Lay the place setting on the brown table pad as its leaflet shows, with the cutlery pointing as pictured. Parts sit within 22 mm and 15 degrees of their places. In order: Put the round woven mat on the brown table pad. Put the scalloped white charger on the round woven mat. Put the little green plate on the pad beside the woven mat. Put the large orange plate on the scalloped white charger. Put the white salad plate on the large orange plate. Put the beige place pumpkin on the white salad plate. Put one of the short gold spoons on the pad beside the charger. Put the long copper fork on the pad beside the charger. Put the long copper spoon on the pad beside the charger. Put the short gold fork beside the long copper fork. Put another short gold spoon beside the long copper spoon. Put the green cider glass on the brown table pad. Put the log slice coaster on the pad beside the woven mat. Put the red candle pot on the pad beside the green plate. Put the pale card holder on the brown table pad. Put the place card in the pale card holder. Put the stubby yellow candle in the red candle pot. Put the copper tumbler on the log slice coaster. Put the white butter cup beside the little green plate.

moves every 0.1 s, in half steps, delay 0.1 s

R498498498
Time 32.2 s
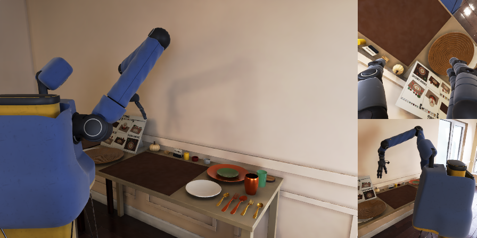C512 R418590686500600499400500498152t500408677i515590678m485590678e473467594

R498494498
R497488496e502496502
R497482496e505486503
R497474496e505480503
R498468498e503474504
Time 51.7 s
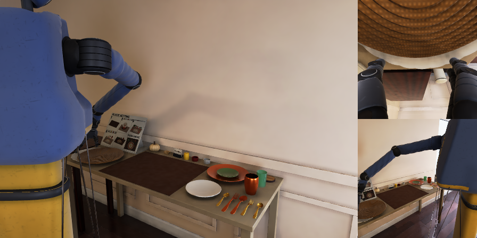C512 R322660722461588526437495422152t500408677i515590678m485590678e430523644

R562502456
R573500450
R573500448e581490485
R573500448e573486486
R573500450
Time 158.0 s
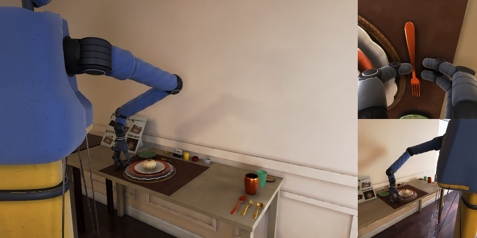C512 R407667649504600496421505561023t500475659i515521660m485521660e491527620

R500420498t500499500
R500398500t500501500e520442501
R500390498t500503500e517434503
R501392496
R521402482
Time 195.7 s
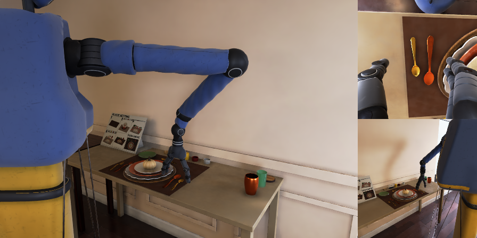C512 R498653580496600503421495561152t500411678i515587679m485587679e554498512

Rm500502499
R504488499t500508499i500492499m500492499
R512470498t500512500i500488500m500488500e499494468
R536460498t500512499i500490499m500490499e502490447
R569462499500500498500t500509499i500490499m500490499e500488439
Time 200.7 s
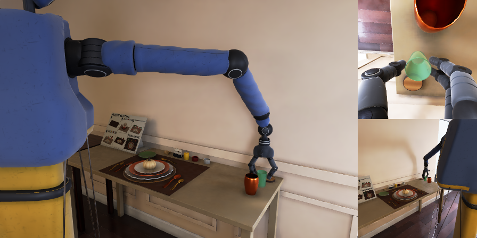C512 R619652577500600500418500557049t500463677i515535678m485535678e554498514

Rt500504499i500498499m500497499
Rt500507498i500496499m500495499
Ri500495499
Rt500509498i500493499m500493499
Rt500508498
R498492498
R494476501m500493498
R481460505
R448466518
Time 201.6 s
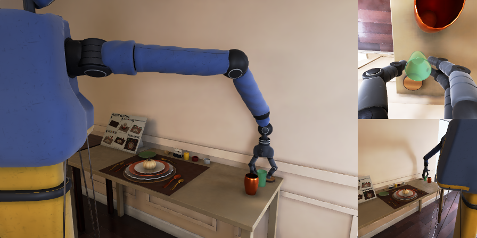C512 R618650577500600500418500557048t500464676i515534678m485535678e554497511

R414480532
R397492543e498506500
R395494541
R397496541
R397496541
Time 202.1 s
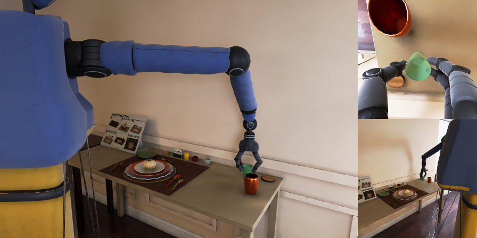C512 R595646587501600500418501557048t500464676i515534678m485535678e555496507

R397496541
R395494541
R397494541
R395496541
R395496543502500502500
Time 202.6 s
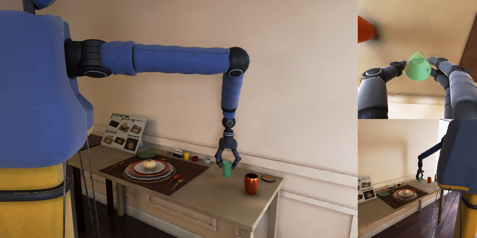C512 R568646599501600499418501557048t500464676i515534678m485535678e554497512

R395494541
R397494541
R395494543e495512558
R397496541e494508562
R397496541e492510564
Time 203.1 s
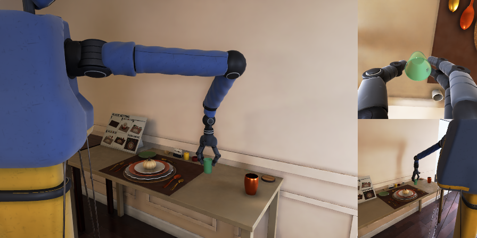C512 R541646612500600500418500557048t500464676i515534678m485535678e553499524

R412504534e491512558
R433510525
R461520512
R484524503
R498514498500500502500
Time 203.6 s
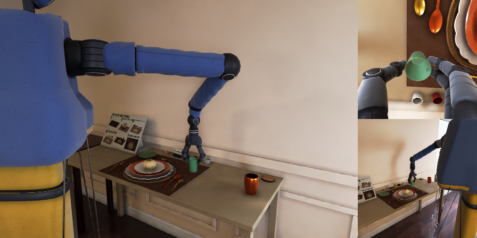C512 R524650620500600500418500557048t500464676i515534678m485535678e552502535

hold
hold
hold
R498498498t500504499i500497499m500497499
Rt500500501i500499500m500499500
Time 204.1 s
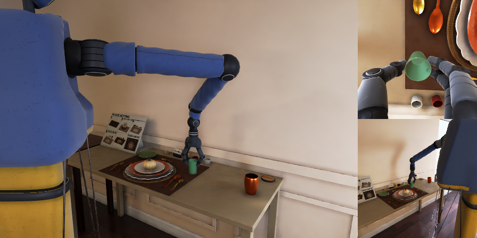C512 R524652620499600500418500557048t500464676i515534678m485535678e551502536

Rt500499500i500502500m500501500
R498494498t500498500i500503500m500503500
R498476498t500497499i500504500m500504500
R502452498t500492500i500508500m500508500
R511428494t500485500i500515500m500515500
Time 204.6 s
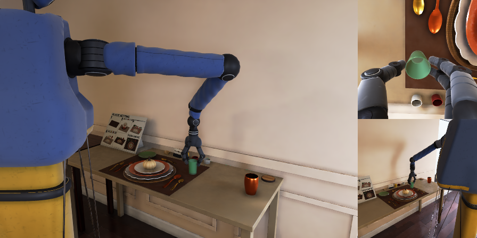C512 R524648620499600500418499557058t500459677i515539678m485540678e552501533

R529418491t500483500i500518500m500517500
R559446487
R586482482
R602502482
R604508481
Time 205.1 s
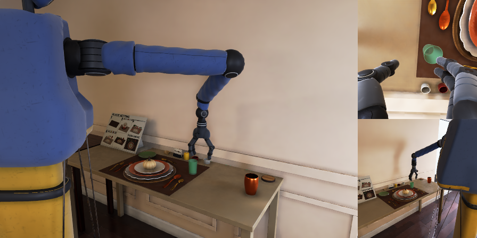C512 R542637616499600500418499557091t500442677i515556678m485556678e554498522

R602508480
R602506478
R600504480
R604506479
R602506480
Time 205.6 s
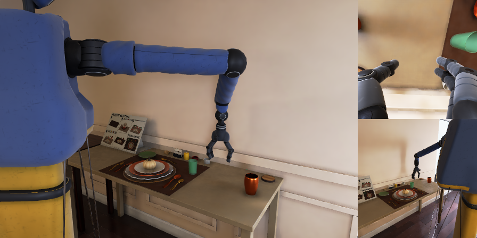C512 R570640610498600500418499557092t500442677i515557678m485556678e554498518

R602506478
R600506478
R602506480
R602508480
R600506480
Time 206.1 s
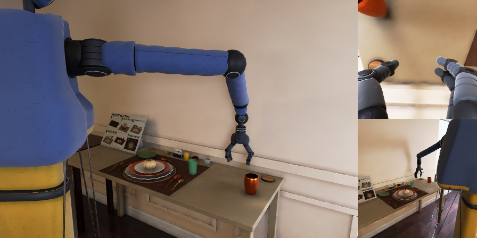C512 R598643605498600500418498557092t500442677i515557678m485556678e554499521

R602506478e494516550
R600506480e490520562
R606504481502500498500
R600506478
R586514480
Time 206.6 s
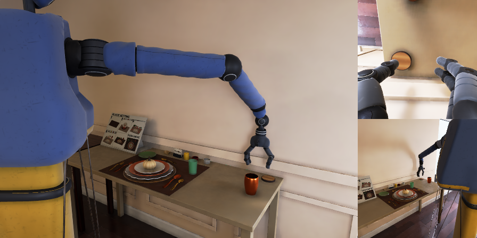C512 R625645599498600501418497557092t500442677i515557678m485556678e552504534

R570520485
R541522489
R515522494
R501512494500500498500
hold
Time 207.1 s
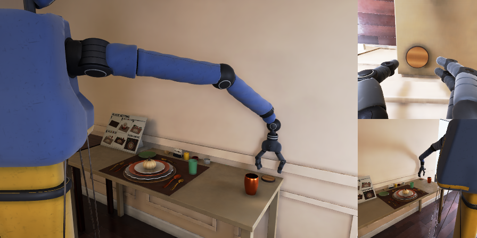C512 R636651596498600501418498557092t500442677i515557678m485556678e548513545

R493496497
hold
hold
hold
R496510499
